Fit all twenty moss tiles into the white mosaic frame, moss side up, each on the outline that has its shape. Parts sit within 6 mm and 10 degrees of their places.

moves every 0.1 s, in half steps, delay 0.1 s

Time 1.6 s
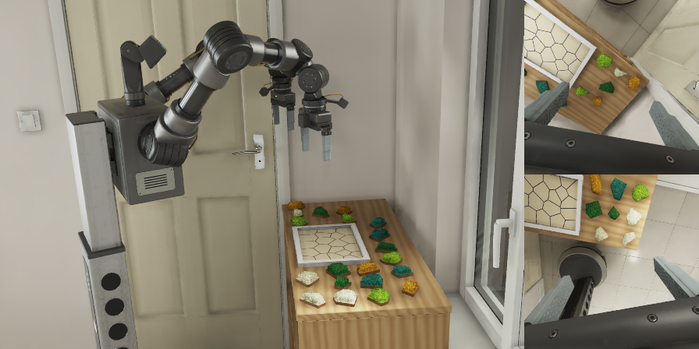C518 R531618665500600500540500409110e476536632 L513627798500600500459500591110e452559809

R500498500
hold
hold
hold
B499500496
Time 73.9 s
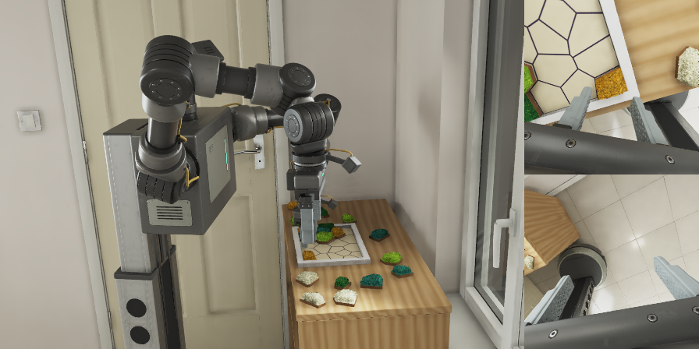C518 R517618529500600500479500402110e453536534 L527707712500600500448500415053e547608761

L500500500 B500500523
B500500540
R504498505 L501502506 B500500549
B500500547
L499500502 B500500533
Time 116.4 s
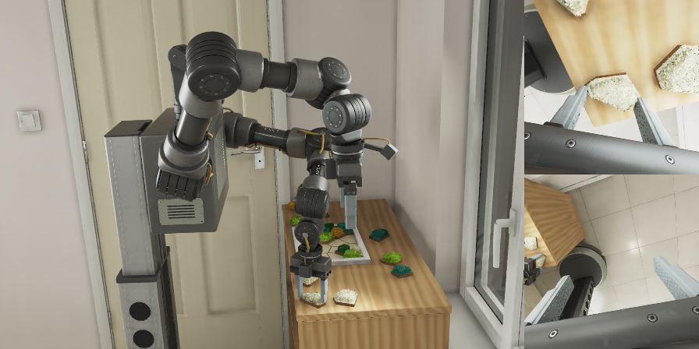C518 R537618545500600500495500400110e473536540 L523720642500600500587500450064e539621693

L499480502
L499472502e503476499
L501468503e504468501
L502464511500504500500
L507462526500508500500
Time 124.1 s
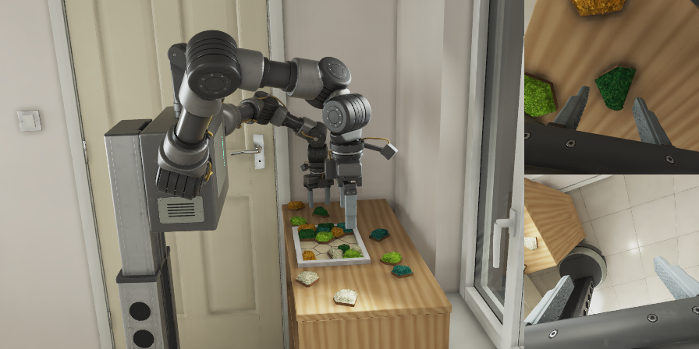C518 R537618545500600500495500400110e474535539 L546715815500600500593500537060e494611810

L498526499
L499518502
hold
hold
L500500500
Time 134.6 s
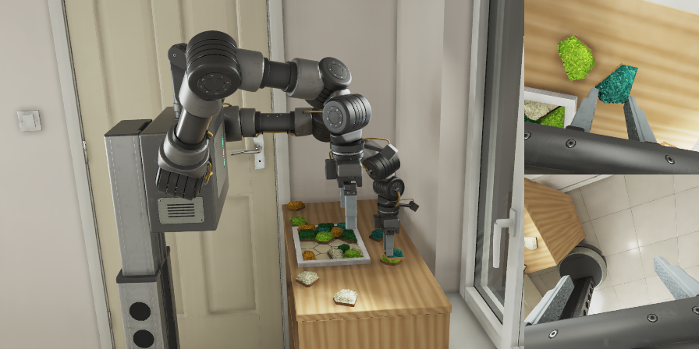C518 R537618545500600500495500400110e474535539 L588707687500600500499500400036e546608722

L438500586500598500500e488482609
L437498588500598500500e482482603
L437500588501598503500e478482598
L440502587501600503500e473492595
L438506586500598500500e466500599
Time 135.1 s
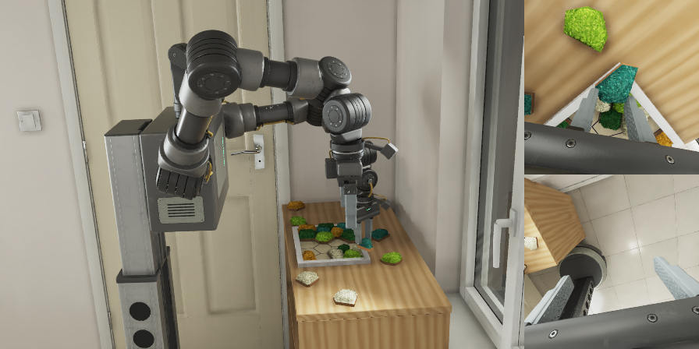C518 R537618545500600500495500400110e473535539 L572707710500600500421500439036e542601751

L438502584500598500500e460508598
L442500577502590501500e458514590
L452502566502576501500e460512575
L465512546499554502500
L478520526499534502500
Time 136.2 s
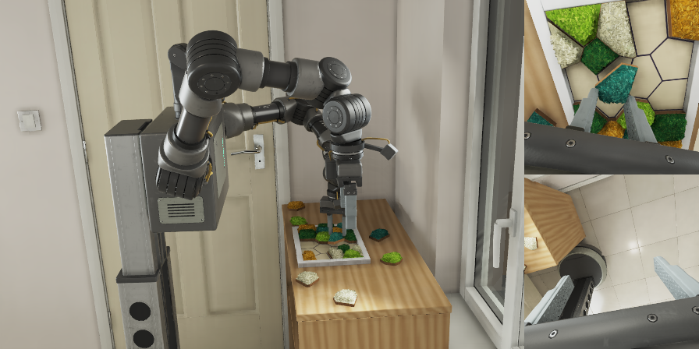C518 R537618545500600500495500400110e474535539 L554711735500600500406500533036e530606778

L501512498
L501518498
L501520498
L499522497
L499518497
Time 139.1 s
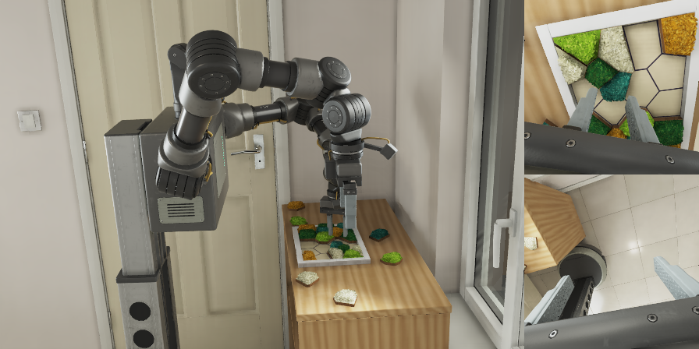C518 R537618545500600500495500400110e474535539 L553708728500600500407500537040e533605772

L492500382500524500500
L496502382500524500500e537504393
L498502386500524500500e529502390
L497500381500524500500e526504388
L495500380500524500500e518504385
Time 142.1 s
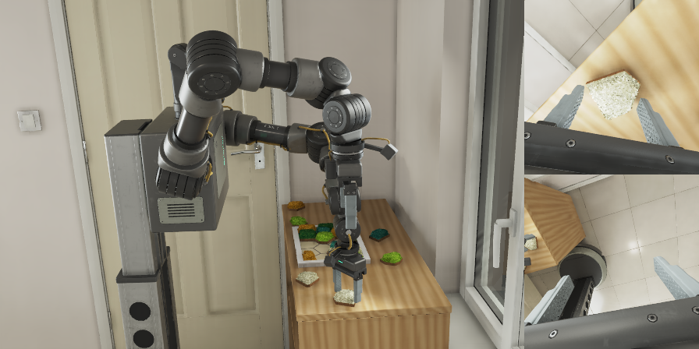C518 R537618545500600500495500400110e474535539 L549720643500600500444500583073e540617694

hold
L500500500500500500472
hold
hold
hold
L499498502
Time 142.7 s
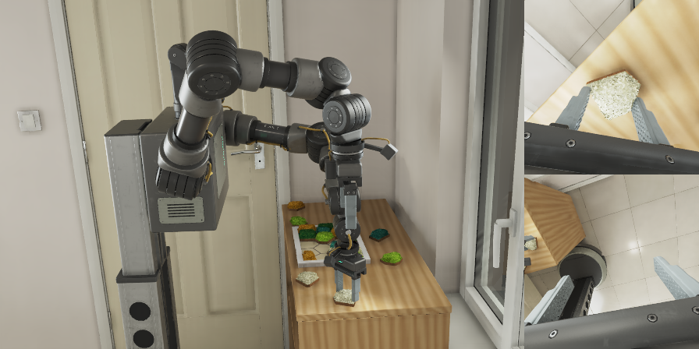C518 R537618545500600500495500400110e474535539 L549720643500600500444500583057e540617694

L500490500
L500480500
L500472500
L500466500500498500500
L499462509500490500500
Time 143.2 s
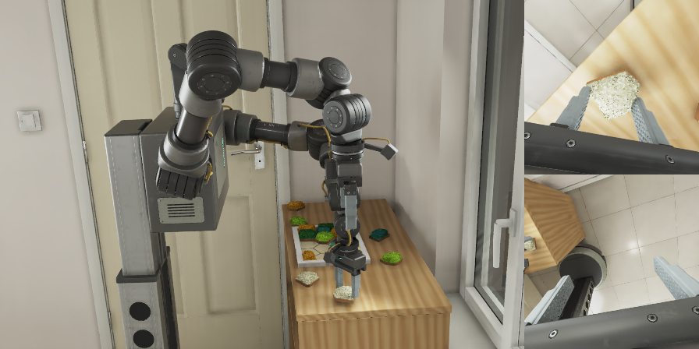C518 R537618545500600500495500400110e474535539 L549716643500600500444500583057e540614695

L497462522500478500500
L493468543500458500500
L487476563502440501500
L483486577499424502500
L481496588499412502500
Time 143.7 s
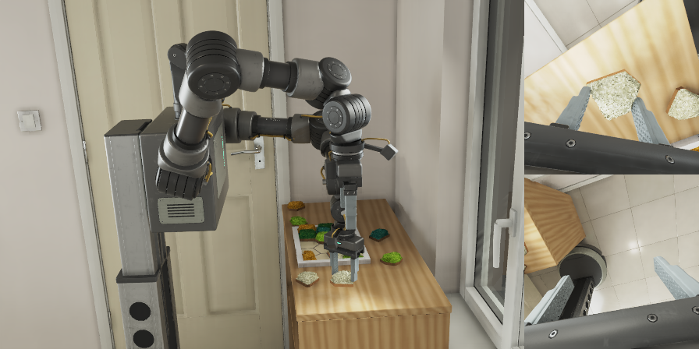C518 R537618544500600500495500400110e474535539 L548708650501600500426501567057e543610705

L482500593502408501500
L482502593502406501500e503512590
L478502591500406500500e500490584
L477502590500406500500e495490583
L475500589502406501500
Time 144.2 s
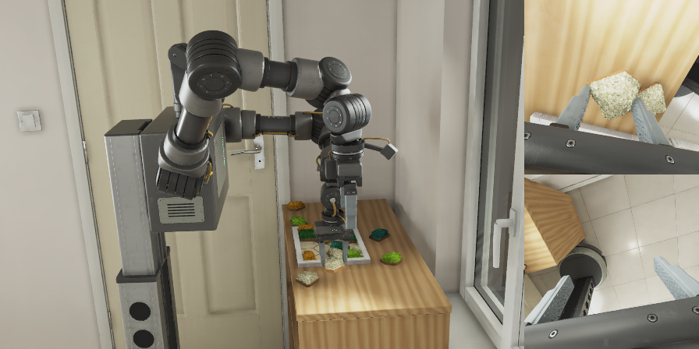C518 R537618545500600500495500400110e474535539 L543707676500600500401500484057e545612730

L475502589502406501500
L478504591500406500500
L482502593500408500500e477490590
L481500595500406500500e473476588
L480498592500406500500e466488588
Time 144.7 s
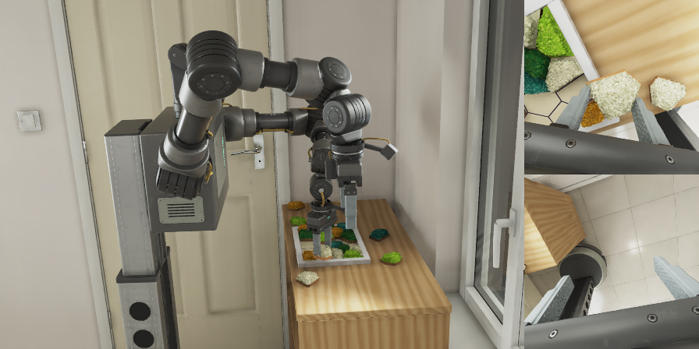C518 R537618545500600500495500400110e474535539 L537708697500600500442500419057e541613755

L479500594501406503500e457498594
L478502591501408503500e452500591
L479502589500408500500e446500589
L481502588501410498500e443498582
L484500583502416501500
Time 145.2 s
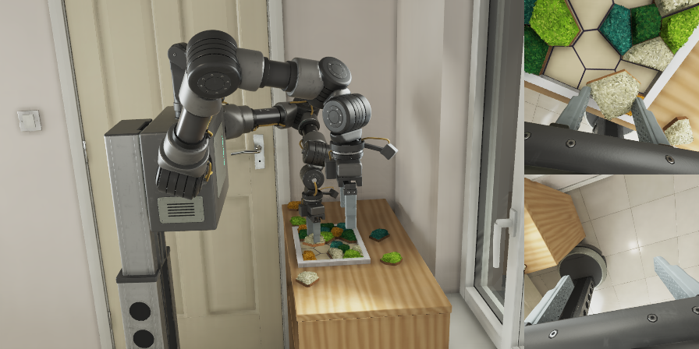C518 R537618545500600500495500400110e474535539 L532708725500600499532499405057e529611779

L487502571502428501500
L490514551500448500500
L495524533500468500500
L499518516e486520510
hold
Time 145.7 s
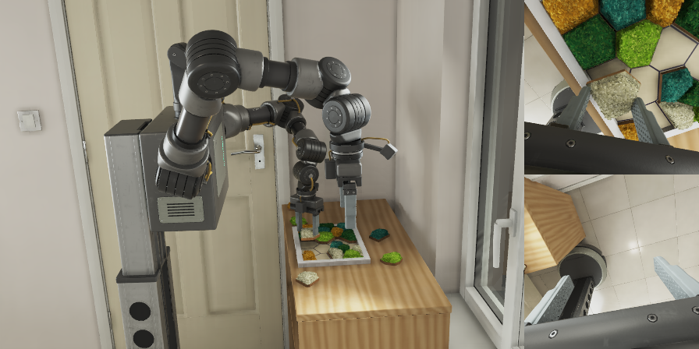C518 R537618545500600500495500400110e474535539 L528710740500600499577500437057e517612793

L501500498501500498500
hold
L498500499500500500500
hold
hold
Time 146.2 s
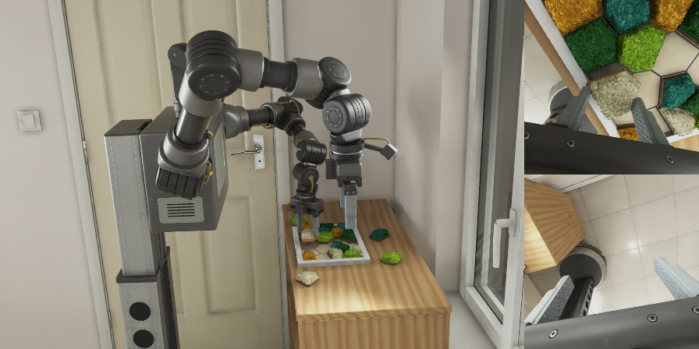C518 R537618545500600500495500400110e474535539 L529711741500600500580500439057e516614794

L499504502
L496510502
L496516502
L496520502
L497518501
L500512500
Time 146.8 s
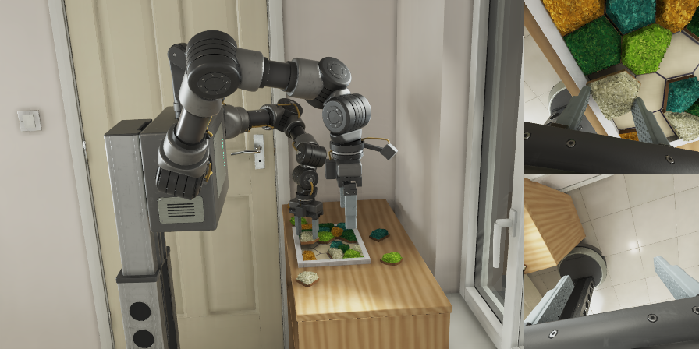C518 R537618545500600500495500400110e474535539 L528714742500600500580500439057e516616794

L498508499
L498508499
hold
hold
hold
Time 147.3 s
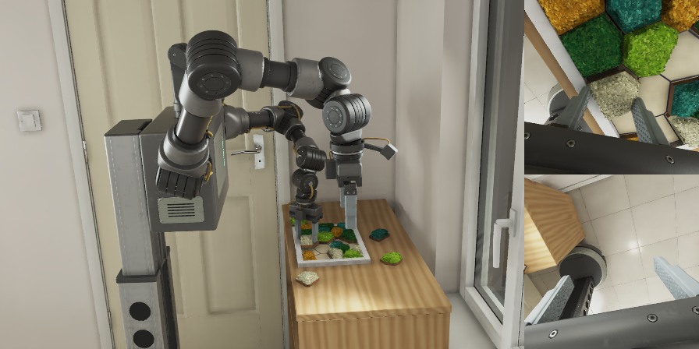C518 R537618545500600500495500400110e474535539 L527717742500600500580500439057e516618794

L500504507
L498508513
L497508512
L497506508
L498504503
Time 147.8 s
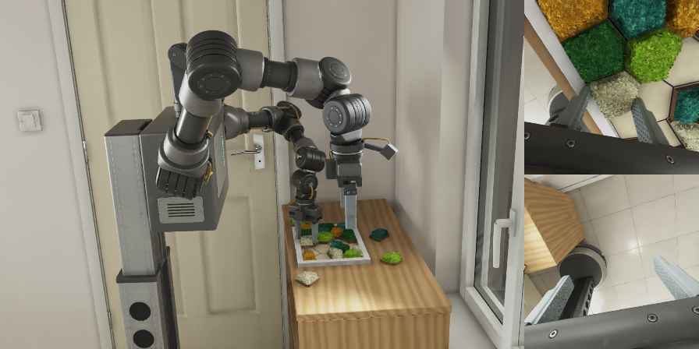C518 R537618545500600500495500400110e474535539 L527718744500600500580500440057e514618795

hold
hold
hold
L500500500
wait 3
L499500502500500500514
L499500502500500500504
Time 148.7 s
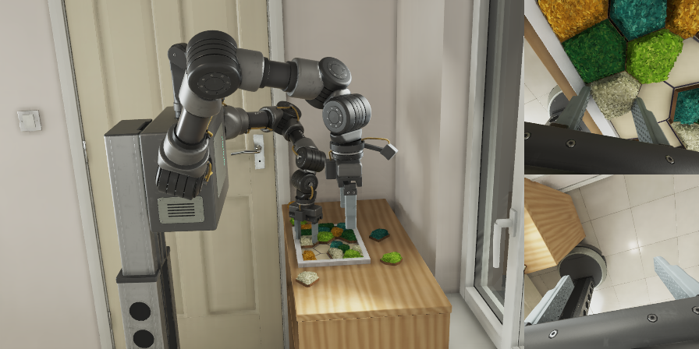C518 R537618545500600500495500400110e474535539 L527718744500600500580500440057e514618795

hold
L500492500
L498482499
L498472499
L500468500
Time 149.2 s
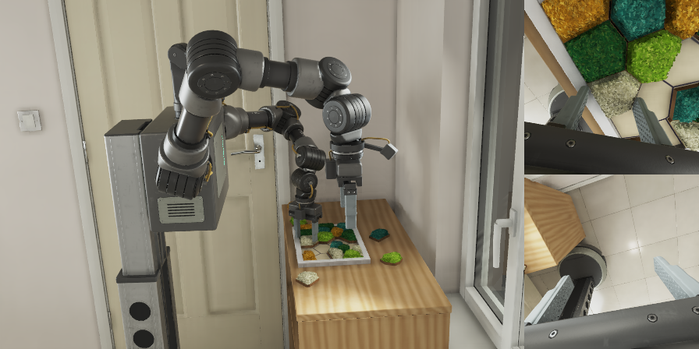C518 R537618545500600500495500400110e474535539 L527717744500600500580500439061e514618795

L509464504500508500500
L524462507500520500500
L551474510500542500500
L580488510500564500500
Re500500500 L602496512502582501500e531482470
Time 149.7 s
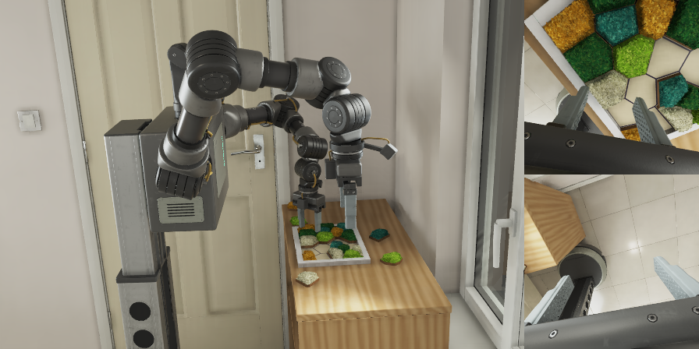C518 R537618545500600500495500400110e474535539 L533708745500600500569500427061e514612796

L617496515500594500500e540480461
L622500518500602500500e542484454
L623504521500604500500e546488444
Re500502500 L621504524500604500500e551490438
L622500525499604497500e551490430
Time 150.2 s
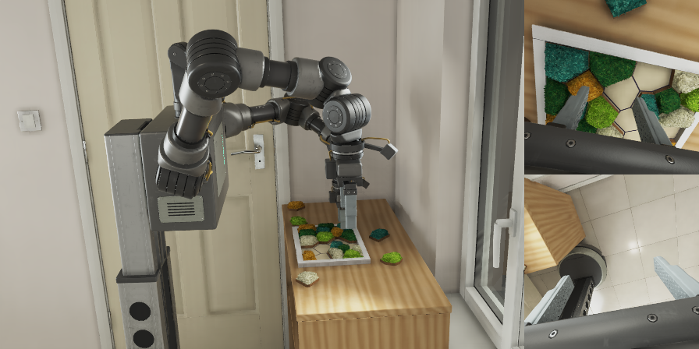C518 R537618545500600500495500400110e474535539 L560708749499600500499500400061e525608785

L616498524499596497500
L604498520501584498500
L575502513501562498500e535520432
L546506506501540498500
L519508503501520498500
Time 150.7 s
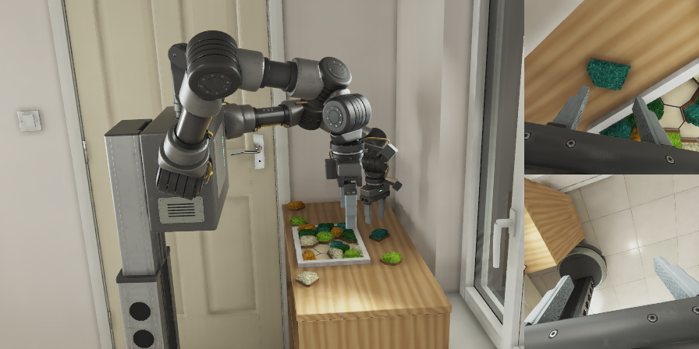C518 R537618545500600500495500400110e474535539 L591708755499600500422499438061e537608765

L506504502
hold
hold
L499508497500500500514
L499518497
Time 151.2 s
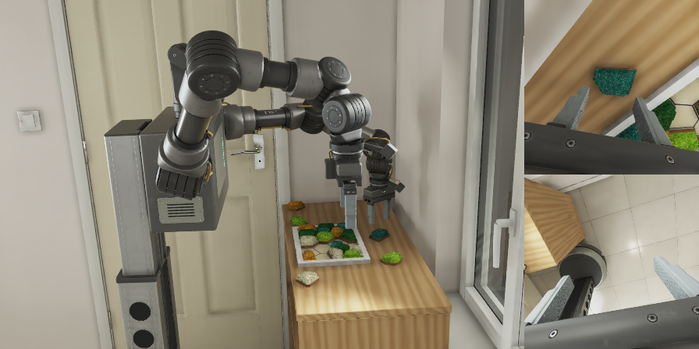C518 R537618545500600500495500400110e474536539 L593709755500600500416500445061e538610762

L498526499
L497530501
L497534501
L497534501
L498526499e499528494
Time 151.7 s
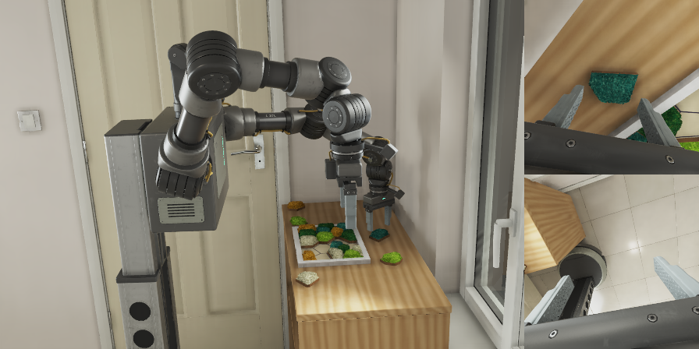C518 R537618545500600500495500400110e474536539 L593716755500600500416500445075e539615760

L498518499e497524498
hold
L500502500
hold
hold
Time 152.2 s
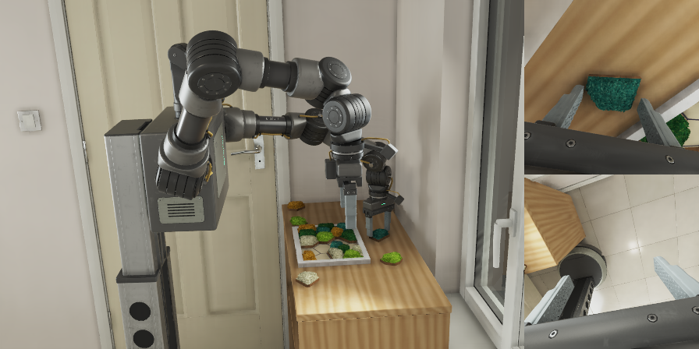C518 R537618545500600500495500400110e474535539 L593720755500600500416500445075e538620759

L500500500500498500472
hold
L500500500500500500500
hold
hold
hold
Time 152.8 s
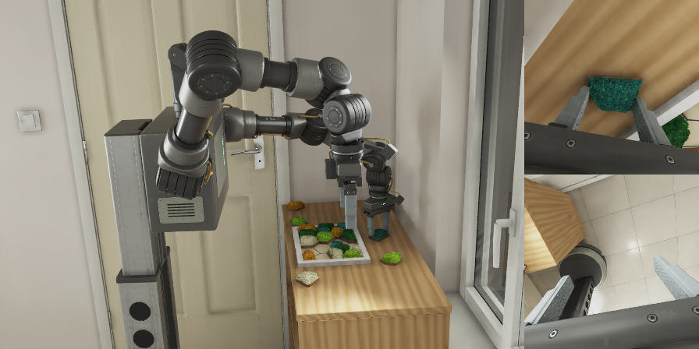C518 R537618545500600500495500400110e474535539 L593720755500600500417500445059e539620759

L500498500
L500490500
L501480498
L501472498
L498466499
L489462495500494500500
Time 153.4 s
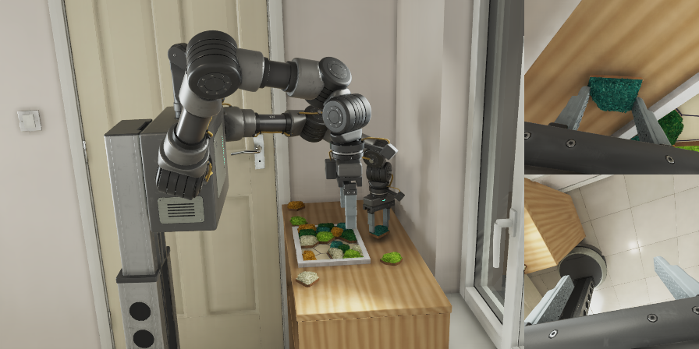C518 R537618545500600500495500400110e474535539 L593715754500600500417500445058e538617760

L473460487500488500500
L450468470500476500500
L430478454499464502500
L411488439499456502500
L399496428499450502500
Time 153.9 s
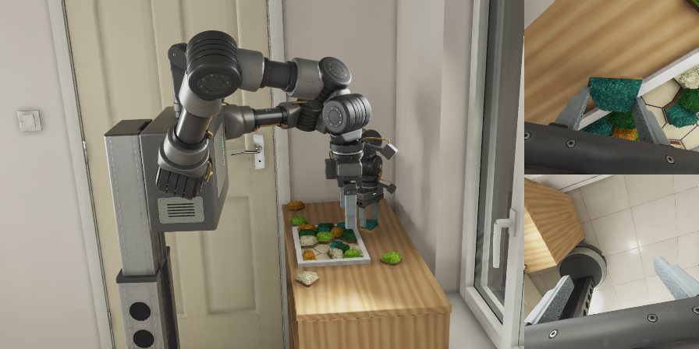C518 R537618545500600500495500400110e474535539 L583708748500600500428500431058e534610771

L395502424499448502500
L395504424499446502500e496512507
L397502423499446502500e502512497
L401500425499446502500e510504485
L407500434501452503500e518502469
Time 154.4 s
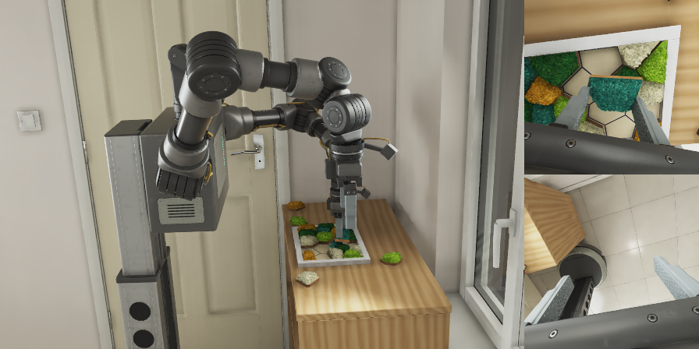C518 R537618545500600500495500400110e474536539 L554707727501600500472500404058e530613777

L420502443501460503500e519502467
L440516460499470502500e513516473
L460526476499480502500
L481518490
hold
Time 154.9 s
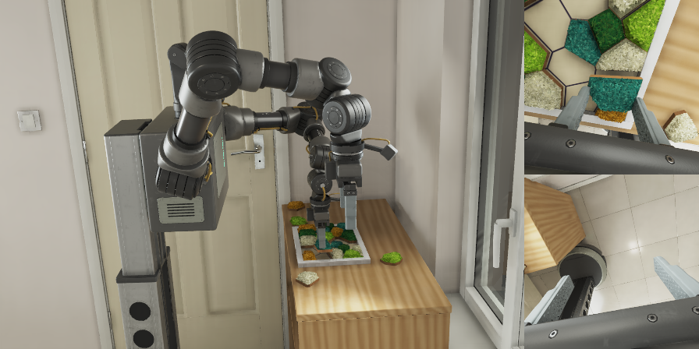C518 R537618545500600500495500400110e474535539 L537710716500600500501500400058e534615771

hold
L500500500
hold
L501506498
L501512498
